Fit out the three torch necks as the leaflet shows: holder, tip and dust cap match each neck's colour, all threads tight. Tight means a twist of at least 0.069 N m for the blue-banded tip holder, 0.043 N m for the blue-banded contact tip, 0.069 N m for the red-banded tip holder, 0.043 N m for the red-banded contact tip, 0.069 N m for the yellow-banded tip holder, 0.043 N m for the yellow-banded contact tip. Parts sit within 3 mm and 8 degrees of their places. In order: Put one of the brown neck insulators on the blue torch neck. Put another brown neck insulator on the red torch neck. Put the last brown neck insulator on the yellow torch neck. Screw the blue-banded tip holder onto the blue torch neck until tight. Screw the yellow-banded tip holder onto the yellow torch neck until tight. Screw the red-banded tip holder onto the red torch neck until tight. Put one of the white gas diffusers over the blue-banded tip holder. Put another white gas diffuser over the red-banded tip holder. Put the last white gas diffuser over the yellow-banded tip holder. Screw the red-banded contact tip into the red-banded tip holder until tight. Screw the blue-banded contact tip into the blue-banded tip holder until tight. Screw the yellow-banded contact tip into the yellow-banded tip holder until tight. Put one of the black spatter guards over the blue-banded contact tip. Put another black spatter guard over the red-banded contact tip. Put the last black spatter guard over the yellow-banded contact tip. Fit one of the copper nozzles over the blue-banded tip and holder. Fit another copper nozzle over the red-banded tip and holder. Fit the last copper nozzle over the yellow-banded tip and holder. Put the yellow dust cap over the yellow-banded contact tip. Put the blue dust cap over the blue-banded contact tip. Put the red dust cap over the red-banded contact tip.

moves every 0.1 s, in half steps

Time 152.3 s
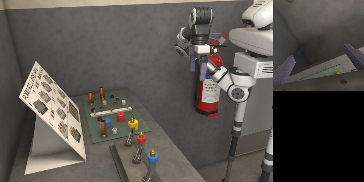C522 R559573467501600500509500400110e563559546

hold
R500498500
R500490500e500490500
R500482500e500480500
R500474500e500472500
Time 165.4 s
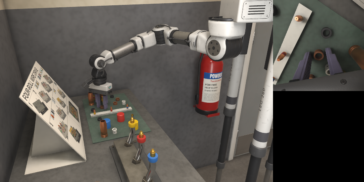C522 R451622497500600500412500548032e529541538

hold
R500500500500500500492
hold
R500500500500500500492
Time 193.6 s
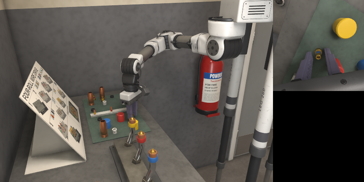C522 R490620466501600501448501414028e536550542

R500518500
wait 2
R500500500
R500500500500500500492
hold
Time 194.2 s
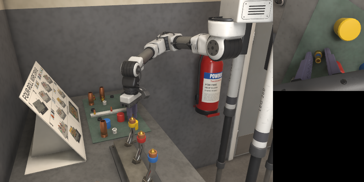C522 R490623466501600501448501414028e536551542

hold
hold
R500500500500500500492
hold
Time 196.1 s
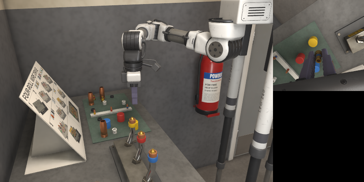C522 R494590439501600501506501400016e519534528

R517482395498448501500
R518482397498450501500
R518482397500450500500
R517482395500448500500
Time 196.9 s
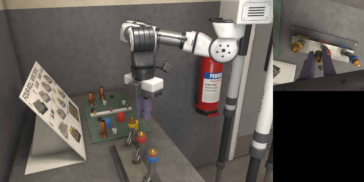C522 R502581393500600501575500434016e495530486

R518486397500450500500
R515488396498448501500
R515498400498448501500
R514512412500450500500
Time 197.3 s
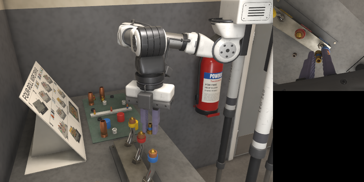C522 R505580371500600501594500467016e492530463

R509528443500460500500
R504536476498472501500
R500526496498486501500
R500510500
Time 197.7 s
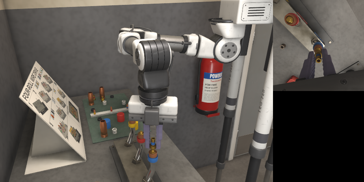C522 R506586366500600501599500485016e492534455

hold
R500500500500500500500
hold
R499502503
R499506503
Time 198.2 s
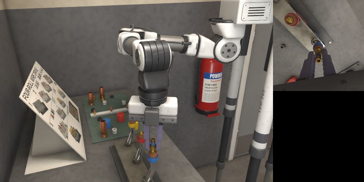C522 R506586366500600501599500485016e492534455

R500508500
R500508500
R500508500
R500508500
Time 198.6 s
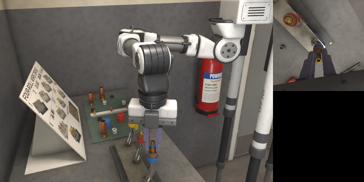C522 R506587366500600501599500485016e492535455

hold
hold
R502504499500544500500
R502504499500590500500
R502504499500608500500
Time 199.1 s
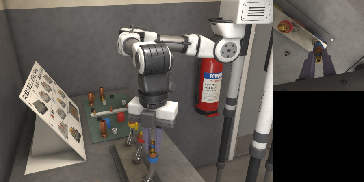C522 R506587366500600501593501463016e492534455

R500504500500608500500
R500504500500608500500
R500504500500610500500
R500504500498610501500
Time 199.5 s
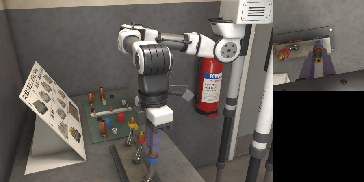C522 R506587366500600501528501404016e493531455

R500504500498610501500
R500504500500610500500
R500504500500610500500
R501504502500610500500
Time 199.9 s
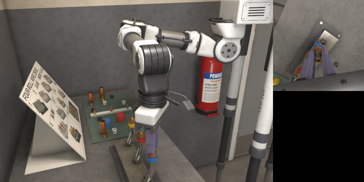C522 R506588366500600501450501414016e493527455

R501504502500610500500
R501504502500608500500
R501504502500608500500
R501504502500610500500
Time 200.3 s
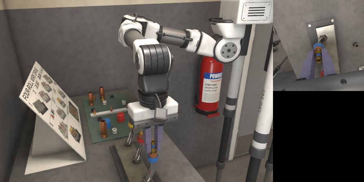C522 R506588366500600501403500477016e494523455

R501504502500610500500
R501504502500610500500
R503502501500610500500
R503502501500610500500
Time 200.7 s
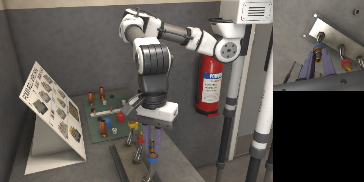C522 R506588366500600500411500546016e496518455

R503502501500610500500
R503502501500608500500e500500500
R503502501502608499500
R503502501501610497500e496510502
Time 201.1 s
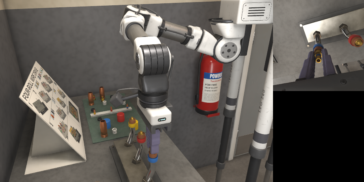C522 R506588366499600501482499598016e496515455

R503502501500610500500e495514503
R503502501500608500500
R503502501500608500500
R503502501500608500500
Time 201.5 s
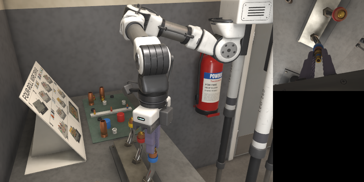C522 R506588366499600501560500580016e497515455

R503502501500600500510
R503502501500564500507
hold
hold
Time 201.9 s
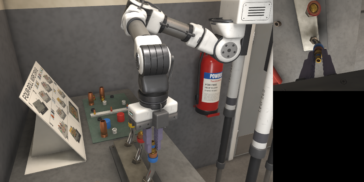C522 R506588366499600501590500543016e498511454

hold
R500500500499500498500
hold
R500500500500500500500
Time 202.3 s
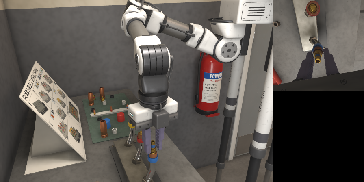C522 R506588366500600500590500543023e498511455

hold
hold
R500500500500454500500
R500500500500408500500
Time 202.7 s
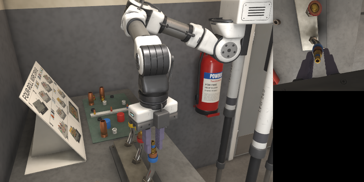C522 R506588366500600500584500555023e498512455

R500500500500390500500
R499500498500390500500
R500500500500390500500
R500500500500390500500
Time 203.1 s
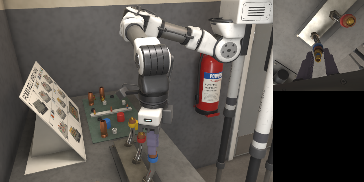C522 R506588366500600501527499596023e496518455

R498500501500390500500e491530504
R499500498500388500500
R500500500500388500500
R500500500500390500500
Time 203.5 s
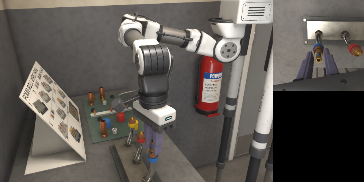C522 R506588366500600501438500579023e494523456

R498500501500390500500
R500500500500390500500
R500500500500390500500
R500500500500390500500
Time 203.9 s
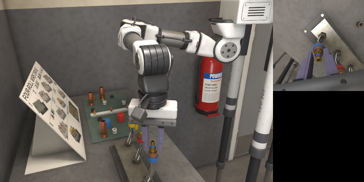C522 R506588366500600501400500508023e493527456

R500500500500388500500
R500500500500388500500e496524497
R500500500500390500500
R500500500500390500500
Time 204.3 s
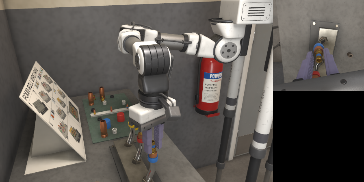C522 R506588366500600501427501431023e492532456

R500500500500390500500
R500500500500390500500
R500500500500388500500
R500500500500388500500
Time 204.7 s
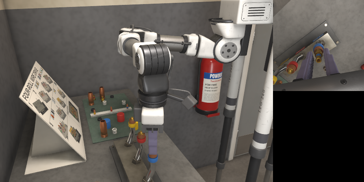C522 R506588366500600500502500400023e492534456

R500500500500390500500
R500500500500390500500
R500500500501390502500e499516494
R500500500501390502500
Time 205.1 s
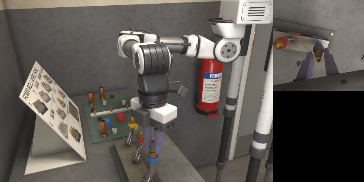C522 R506588366500600500575500434023e492537455

R500500500502388499500
R500500500502396499500
R500500500500436500500
R500500500500478500500
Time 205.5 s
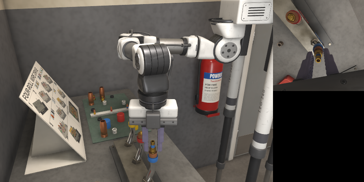C522 R506588366500600501600500494023e492538455

R500500500500496500500
R500500500500500500492
hold
hold
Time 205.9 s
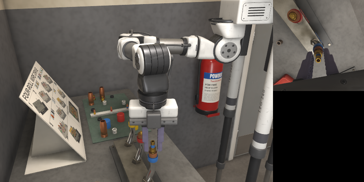C522 R506588366500600501600500498018e492538455

R500500500500500500492
hold
hold
R502500499500500500493
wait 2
R500500500500546500500
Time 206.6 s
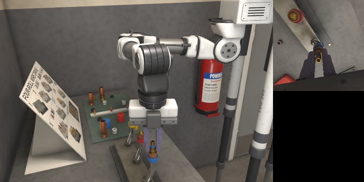C522 R506588366500600501600500498016e492538455

R500502500500592500500
R500502500500610500500
R502502499500612500500
R500502500500612500500
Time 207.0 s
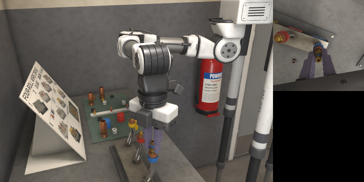C522 R506588366500600501572501430016e492536455

R500502500500610500500e500498500
R500502500500610500500
R500502500500610500500
R500502500500610500500
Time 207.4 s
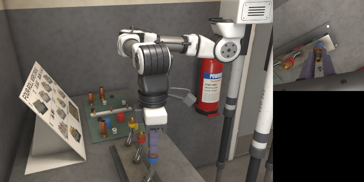C522 R506588366500600501497501400016e492535455

R500502500500612500500
R500502500500612500500
R500502500500610500500
R500502500500610500500
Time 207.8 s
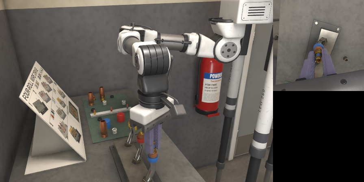C522 R506588366500600501431501427016e492532456

R500502500500612500500
R500502500500612500500
R500502500500610500500
R500502500500610500500
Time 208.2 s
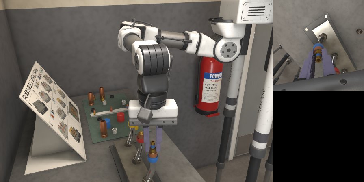C522 R506588366500600500401500512016e493528456

R500502500500610500500
R500502500500610500500
R500502500500610500500
R500502500500612500500
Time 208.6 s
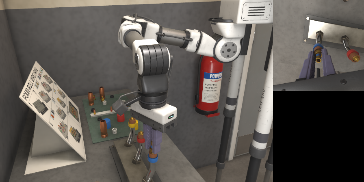C522 R506588366500600500442500581016e494523456

R500502500500612500500
R502502499500610500500
R502502499500610500500
R502502499500610500500
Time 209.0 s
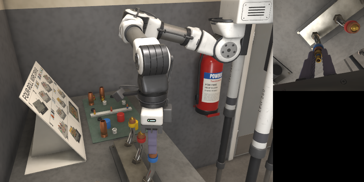C522 R505588366500600500521500598016e495518455

R502504499500610500500
R502504499500612500500
R502504499500604500510
R502504499500564500507e504492498
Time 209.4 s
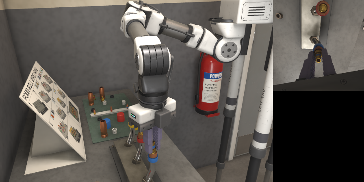C522 R506588366499600500586500552016e498512454

R502504499500522500500
hold
hold
R500498500
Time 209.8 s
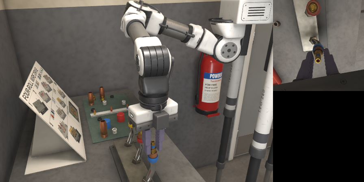C522 R506588366500600501590500543023e498512454

hold
hold
hold
R500500500500454500500
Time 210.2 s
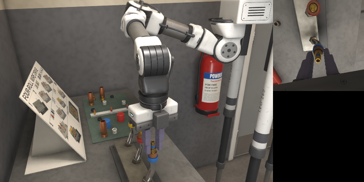C522 R506588366499600501588500547023e498512454

R500500500500408500500
R500500500502390499500
R500500500502390499500
R499500498500390500500
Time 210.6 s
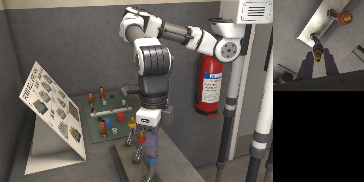C522 R506588366500600501527499596023e496517455

R498500501500390500500
R500500500500388500500
R500500500500388500500
R500500500500390500500e493528503
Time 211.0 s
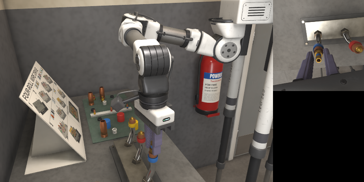C522 R506588366500600501456499590023e494522455

R500500500500390500500
R500502500500390500500
R499500498500388500500
R500500500500388500500
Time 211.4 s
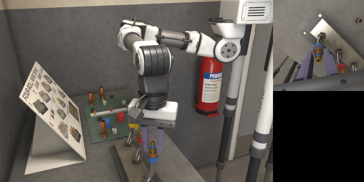C522 R506588366500600501404499528023e493527456

R500500500500390500500
R500500500500390500500
R500500500500390500500
R500500500502388499500e497522495
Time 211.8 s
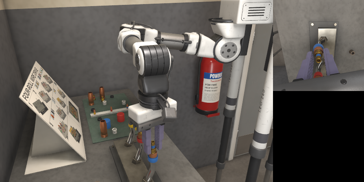C522 R506588366500600500415500448023e493530456

R500500500502388499500
R499500498500390500500
R500500500500390500500
R500500500500388500500
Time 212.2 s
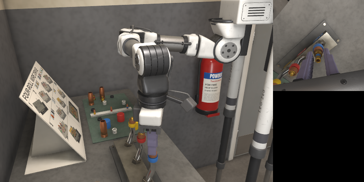C522 R506588366500600501492501400023e492534455

R500500500500388500500
R500500500500390500500
R500500500500390500500
R500500500500390500500
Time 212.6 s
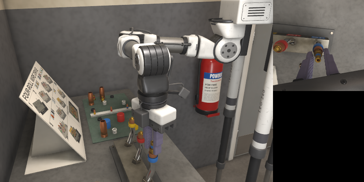C522 R506588366500600500568500427023e492536455

R500500500500390500500e499514498
R500500500500388500500
R500500500500396500500
R500500500501436502500
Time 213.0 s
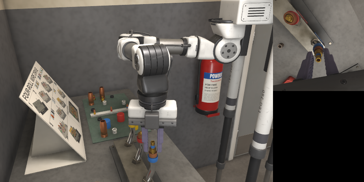C522 R506588366500600500600500495023e492539455

R500500500501476502500
R500500500500496500500
R500500500500500500492
hold
hold
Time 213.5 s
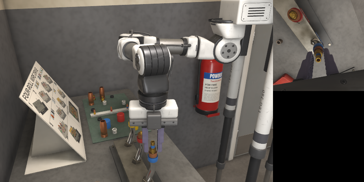C522 R506588366500600501600500500023e492538455

hold
hold
R500500500500500500493
hold
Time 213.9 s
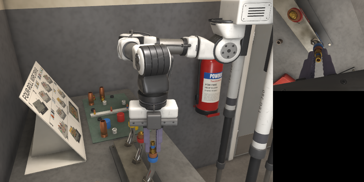C522 R506588366500600501600500500016e492538455

R500500500500500500493
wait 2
R500500500500548500500
R500500500500594500500
R500500500500610500500
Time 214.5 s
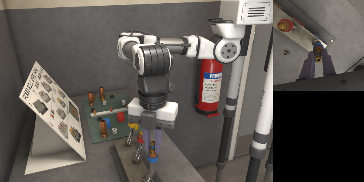C522 R506588366500600501590501456016e492537455

R500500500500610500500e500498500
R500500500500610500500
R500500500500610500500
R500500500498612501500
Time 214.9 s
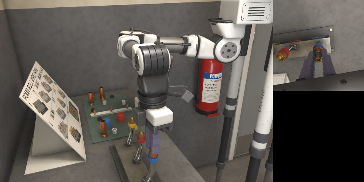C522 R505588366500600501529501404016e492536455

R500500500498612501500
R502500499500610500500
R502500499500610500500
R501500497498612501500
